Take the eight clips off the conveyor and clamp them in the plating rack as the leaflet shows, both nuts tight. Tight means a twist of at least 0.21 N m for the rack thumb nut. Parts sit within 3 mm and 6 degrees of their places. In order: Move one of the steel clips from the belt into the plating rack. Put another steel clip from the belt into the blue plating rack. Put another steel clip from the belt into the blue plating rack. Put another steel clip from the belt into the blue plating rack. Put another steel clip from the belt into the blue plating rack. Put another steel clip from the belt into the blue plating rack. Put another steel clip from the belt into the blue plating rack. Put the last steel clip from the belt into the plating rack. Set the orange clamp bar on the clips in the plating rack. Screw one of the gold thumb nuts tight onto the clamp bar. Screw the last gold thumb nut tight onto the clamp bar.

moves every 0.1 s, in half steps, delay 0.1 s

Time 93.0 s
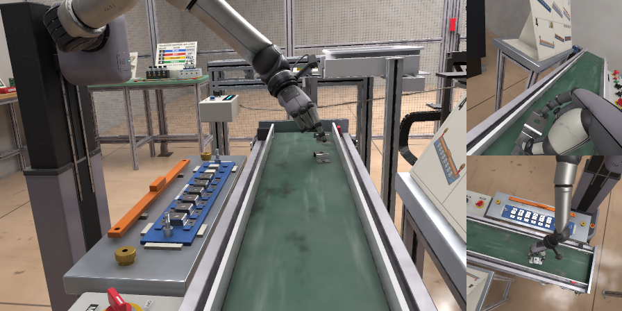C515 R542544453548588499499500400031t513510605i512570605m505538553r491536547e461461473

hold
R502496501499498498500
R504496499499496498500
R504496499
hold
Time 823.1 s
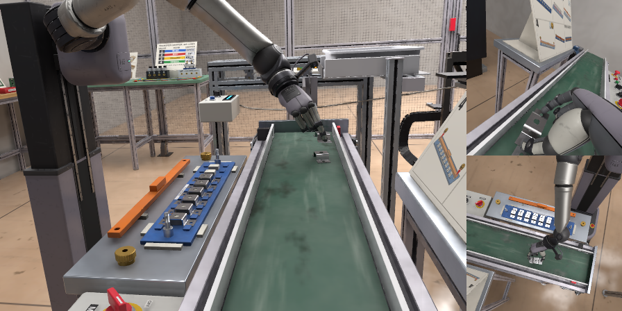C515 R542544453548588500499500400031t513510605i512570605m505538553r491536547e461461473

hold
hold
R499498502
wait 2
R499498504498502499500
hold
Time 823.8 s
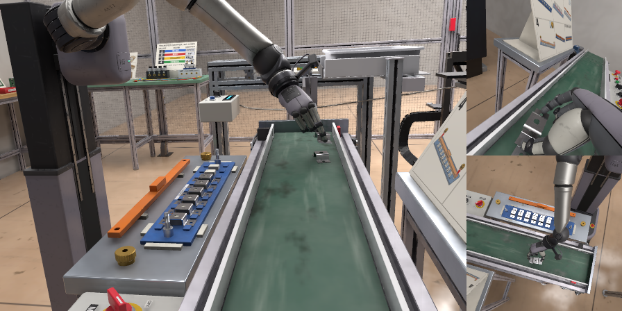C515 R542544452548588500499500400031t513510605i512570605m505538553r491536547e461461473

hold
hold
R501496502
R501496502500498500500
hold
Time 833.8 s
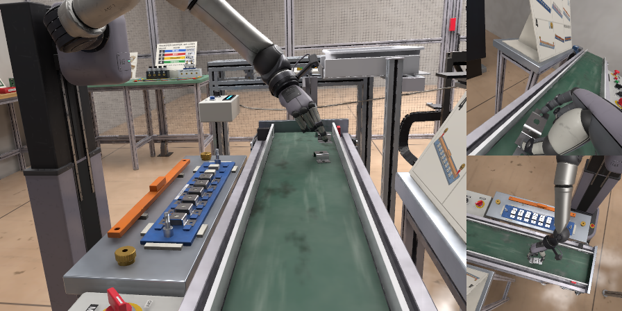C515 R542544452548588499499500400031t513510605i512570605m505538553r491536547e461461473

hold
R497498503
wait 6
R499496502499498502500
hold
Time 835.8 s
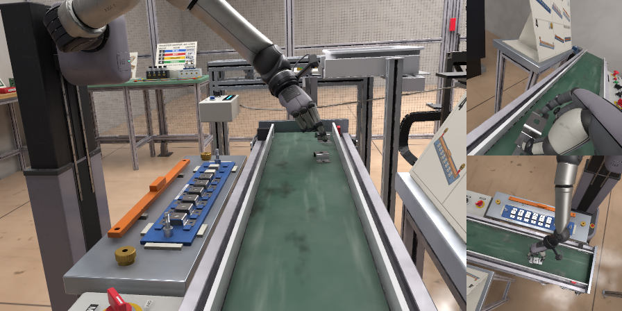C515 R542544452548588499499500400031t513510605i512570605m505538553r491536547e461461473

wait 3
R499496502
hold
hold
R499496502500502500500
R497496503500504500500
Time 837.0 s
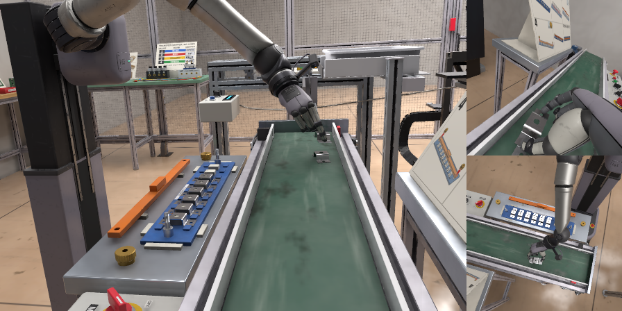C515 R542544452548588499498500400031t513510605i512570605m505538553r491536547e461461473

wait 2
R499498502499498498500
hold
R498498501500498500500
hold
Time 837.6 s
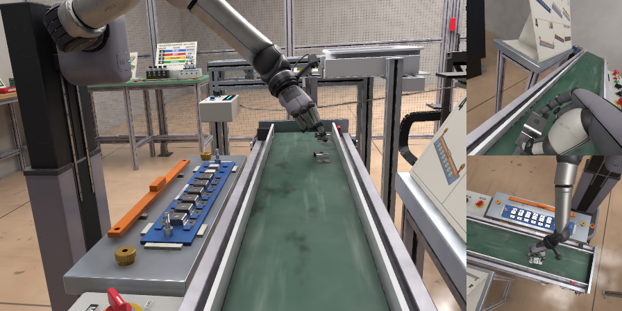C515 R542544453548588499499500400031t513510605i512570605m505538553r491536547e461461473

hold
R499496502
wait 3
R499498504
hold
hold
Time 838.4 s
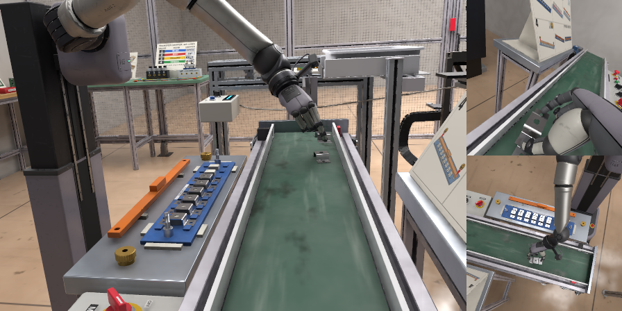C515 R542544452548588500499500400031t513510605i512570605m505538553r491536547e461461473

hold
hold
R499496502498498499500
hold
hold
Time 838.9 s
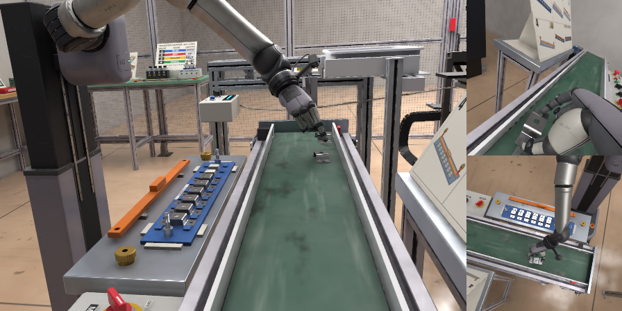C515 R542544453548588499499500400031t513510605i512570605m505538553r491536547e461461473

R496498501500500500500
hold
hold
R499498502
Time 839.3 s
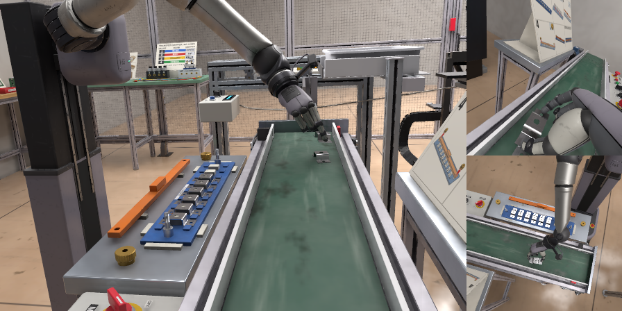C515 R542544452548588499500499400031t513510605i512570605m505538553r491536547e461461473

hold
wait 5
R499498502501502502500
hold
R499496502502502499500
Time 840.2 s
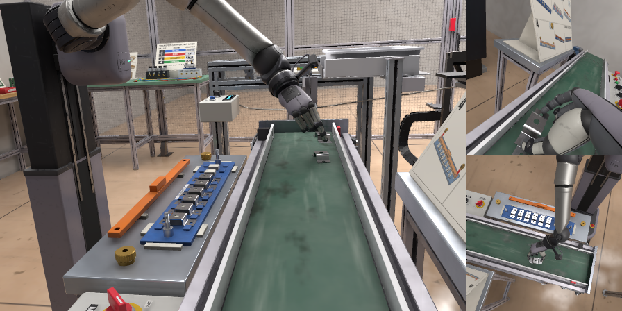C515 R542544452548588499499500400031t513510605i512570605m505538553r491536547e461461473

R499496502
hold
hold
R499498502498500501500
hold
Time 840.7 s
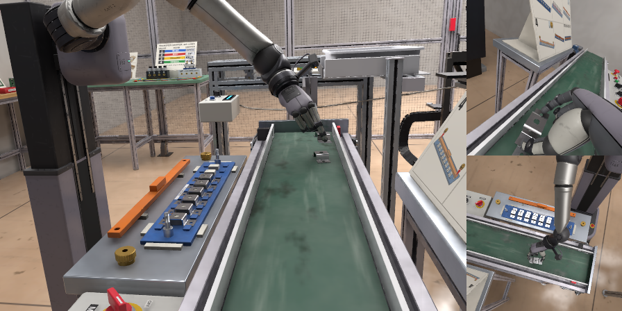C515 R542544452548588500499501400031t513510605i512570605m505538553r491536547e461461473

hold
hold
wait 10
R499496502499500498500
hold
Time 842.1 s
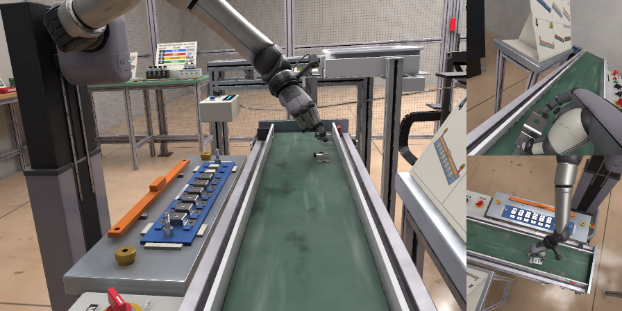C515 R542544452548588499498500400031t513510605i512570605m505538553r491536547e461461473

hold
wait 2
R499498502500498500500
hold
hold
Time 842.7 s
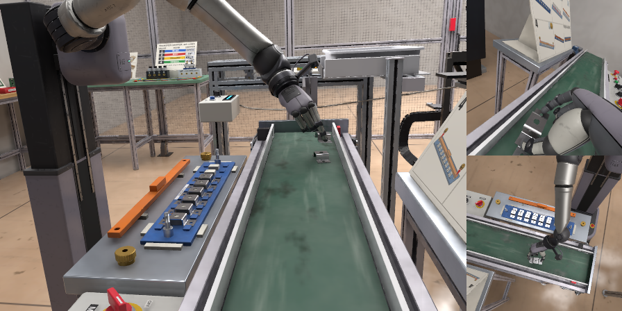C515 R542544452548588499499500400031t513510605i512570605m505538553r491536547e461461473

hold
R498498501500502500500
R498498501500504500500
hold
hold
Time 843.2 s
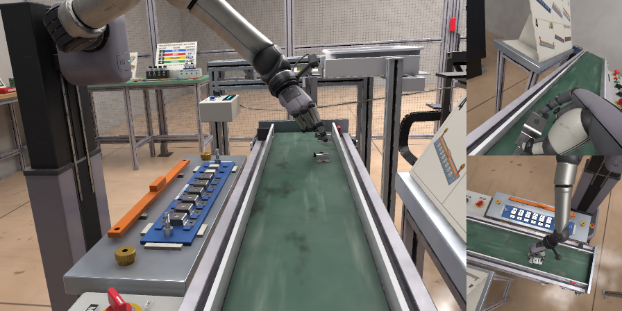C515 R542544452548588499498500400031t513510605i512570605m505538553r491536547e461461473

hold
R497496505500498500500
hold
hold
R499498502
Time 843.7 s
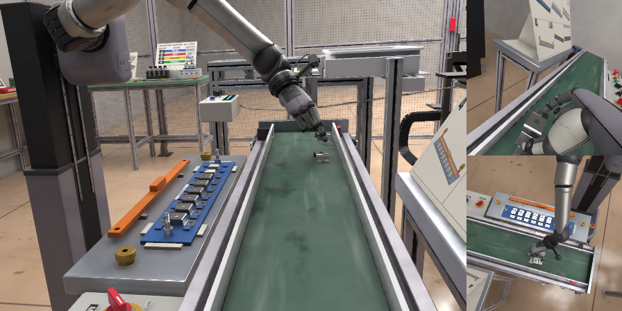C515 R542544452548588499498500400031t513510605i512570605m505538553r491536547e461461473

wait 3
R499498502498500501500
hold
hold
R497496503500498500500
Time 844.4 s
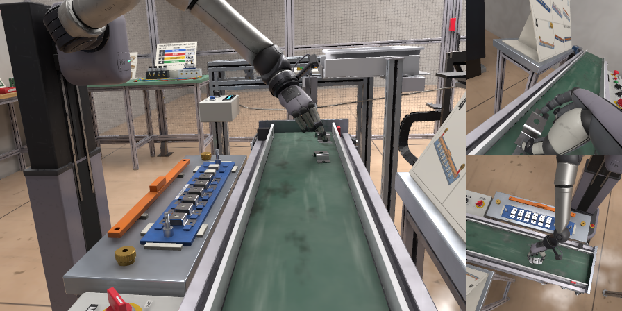C515 R542544452548588499499500400031t513510605i512570605m505538553r491536547e461461473

R497496505500496500500
R497496505500496500500
hold
hold
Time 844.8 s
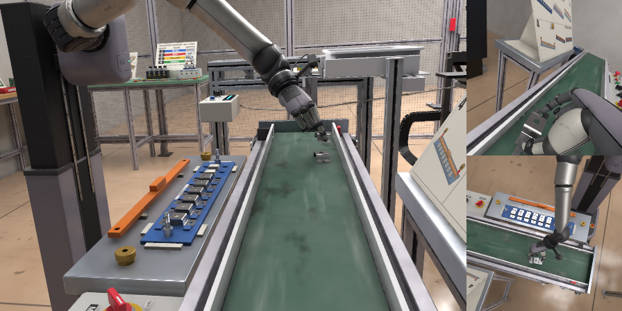C515 R542544453548588500500500400031t513510605i512570605m505538553r491536547e461461473

hold
R498498501500502500500
R499498498500504500500
hold
hold
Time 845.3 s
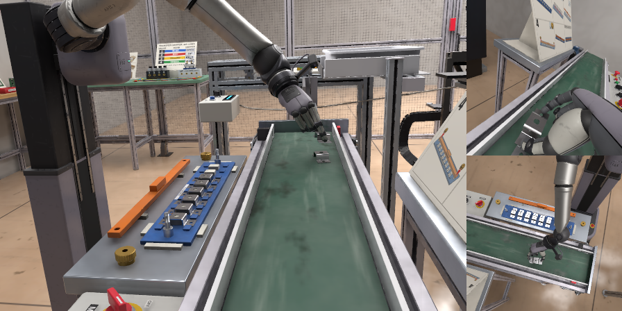C515 R542544452548588499499500400031t513510605i512570605m505538553r491536547e461461473

hold
R499498504500498500500
hold
hold
hold
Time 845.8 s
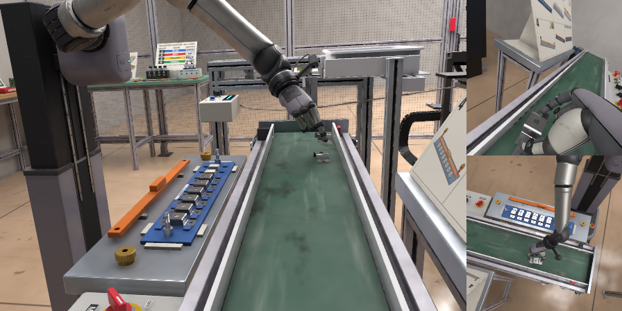C515 R542544452548588500500500400031t513510605i512570605m505538553r491536547e461461473

R497496503
R497496503499498498500
hold
hold
hold
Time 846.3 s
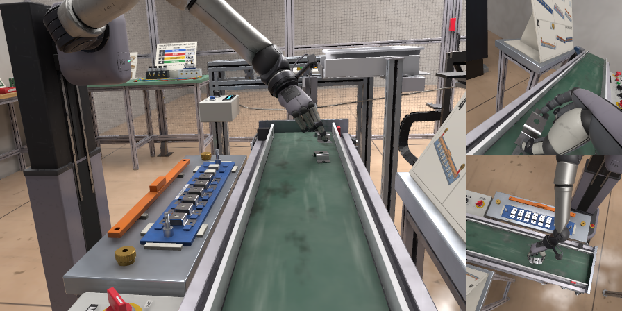C515 R542544453548588500501500400031t513510605i512570605m505538553r491536547e461461473

R499496502500502500500
R501496502500504500500
R501498502500504500500
hold
hold
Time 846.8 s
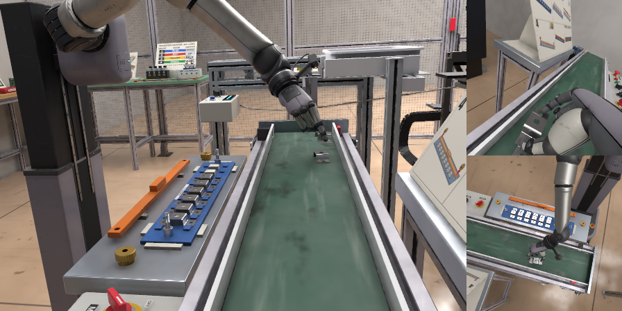C515 R542544452548588499499500400031t513510605i512570605m505538553r491536547e461461473

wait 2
R497496503500502500500
hold
R499496502
hold
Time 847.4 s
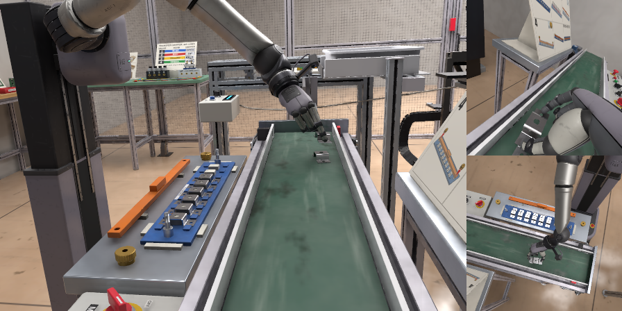C515 R542544452548588499498500400031t513510605i512570605m505538553r491536547e461461473

hold
hold
R499498502500498500500
hold
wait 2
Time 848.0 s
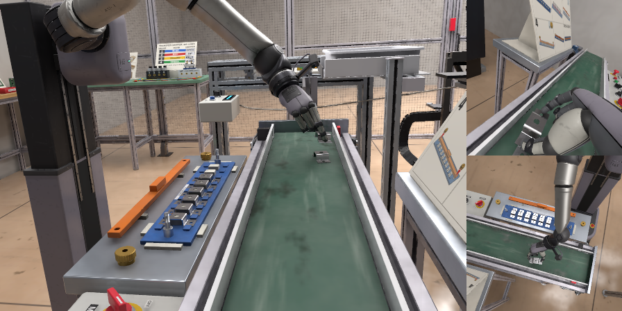C515 R542544452548588499498500400031t513510605i512570605m505538553r491536547e461461473

R497498503498498501500
hold
hold
hold
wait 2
